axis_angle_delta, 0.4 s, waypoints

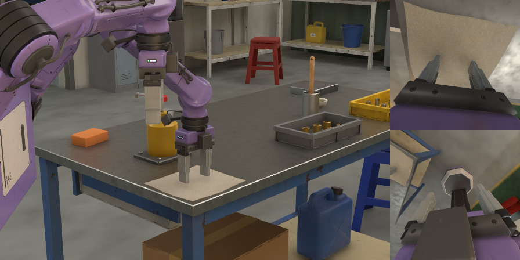R 420 -30 1091, 0 0 -100, 0 -100 0, 94. L 496 300 843, -1 0 -100, 71 70 0, 64. Camera 504 -1269 1398, 0 96 -27, 100 0 -1

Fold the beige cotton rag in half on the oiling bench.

right position: 0.0 0.0 0.0
left position: -0.1 -0.1 -1.2; rotation: 0.15 -0.98 -0.14 0.1
